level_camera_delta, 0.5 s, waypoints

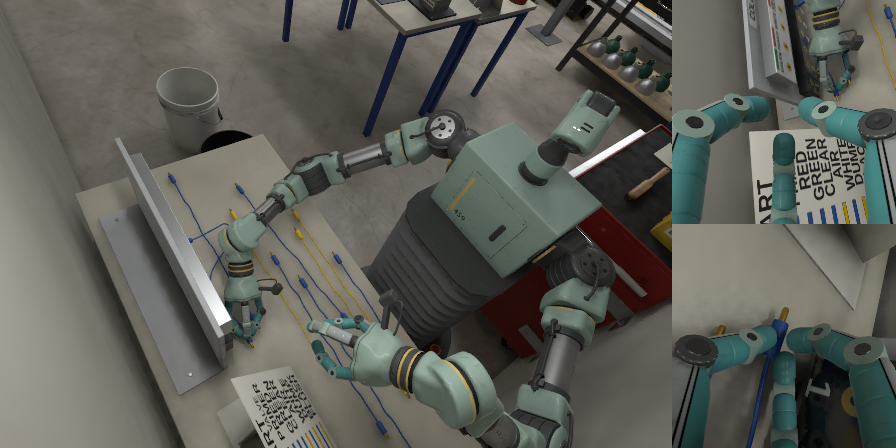R -24 983 294, 18 63 -75, -77 -39 -50, 11, tips 0 -15 145, 10 5 144, -12 7 145. L 106 642 198, -67 59 44, 66 21 72, 25, tips 0 21 146, 18 -10 147, -18 -10 146. Base. Camera 1018, 17 83 54, 98 -20 0

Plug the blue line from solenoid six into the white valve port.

R509475506500500500499t500501500i501501501m502499499 L501500501500500500501i501499500m500500500 B500500500
